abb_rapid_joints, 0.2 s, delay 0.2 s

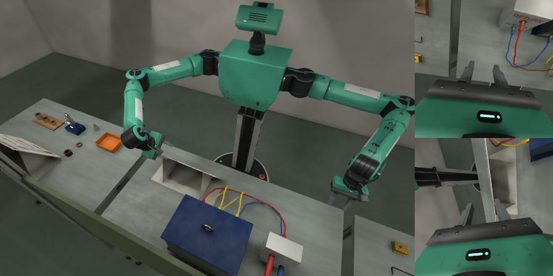R joints 93 38 -93 76 -56 102 -44, 602 -213 377, -49 26 -83, 86 0 -51, 50. L joints 79 88 -84 110 82 -71 23, 509 529 308, 26 -1 -97, 0 -100 1, 45. Torso joints 835. Base. Camera 1063 225 1138, -60 -30 -74, -43 90 -2
T_ROB_R: MoveAbsJ [92.7,38.2,-93.3,76.5,-56.4,101.9,-44.4], vmax, fine, tool0;
T_ROB_R: g_MoveTo 50.2;
T_ROB_L: MoveAbsJ [79.4,88.4,-84.4,110.4,82.5,-71.2,23.1], vmax, fine, tool0;
T_ROB_L: g_MoveTo 44.7;
Set_torso [834.8];
Set_base [0.0,0.0,0.0];

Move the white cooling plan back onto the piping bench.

Stop;
